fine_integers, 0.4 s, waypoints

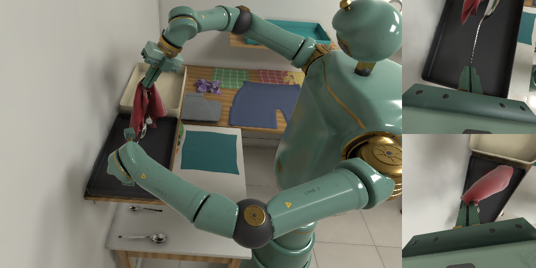R 599 -82 558, 50 12 -86, -75 -44 -50, 3. L 618 131 385, 19 -53 -83, -98 -5 -20, 2. Base. Camera 428 645 1028, 0 -74 -68, -100 -4 5
59891,-8231,55773,-23212,13970,-5357,284,61833,13144,38535,19590,-19797,7793,208,0,0,0

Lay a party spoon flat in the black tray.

59873,-8240,55773,-23204,13973,-5372,374,58836,13015,38035,22153,-21079,7554,382,12,-1,0
